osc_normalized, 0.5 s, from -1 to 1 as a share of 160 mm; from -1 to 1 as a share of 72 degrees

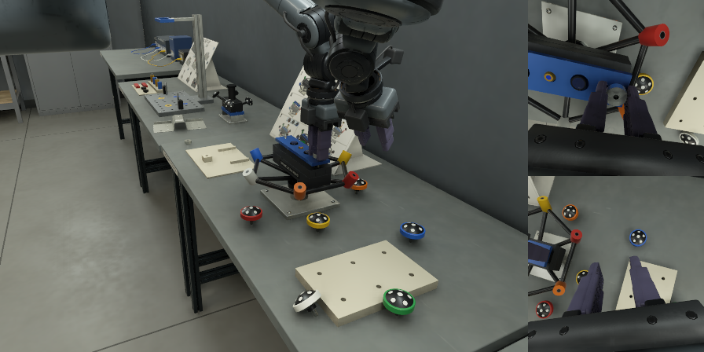R 530 -185 266, 51 26 -82, 45 -89 0, 36. L 520 4 172, 0 0 -100, 8 -100 0, 25. Base. Camera 53 -768 531, 35 83 -43, 92 -39 0

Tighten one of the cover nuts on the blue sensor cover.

[0.000, 0.000, 0.000, 0.000, 0.000, 0.000, 0.23, 0.003, 0.001, -0.001, -0.001, 0.000, -0.794, 0.99, 0.000, 0.000, 0.000]
